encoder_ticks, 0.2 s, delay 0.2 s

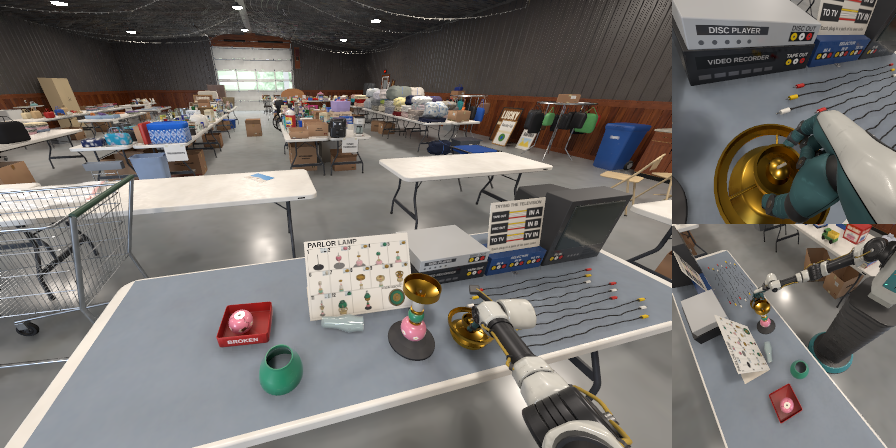R joints 19 48 49 38 -38 42, 449 -702 841, 30 16 -94, 49 -87 0, 36, tips 14 12 125, 15 83 126, 6 44 69, -10 40 61, -21 39 55. Torso joints 399. Base. Camera 82 -44 1530, 81 -35 -47, -40 -92 0
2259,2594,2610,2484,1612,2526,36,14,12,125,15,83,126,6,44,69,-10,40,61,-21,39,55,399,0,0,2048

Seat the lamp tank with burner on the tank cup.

2136,2729,2863,2515,1489,2713,21,17,34,121,17,60,123,6,44,65,-10,40,58,-21,39,53,400,0,0,2048
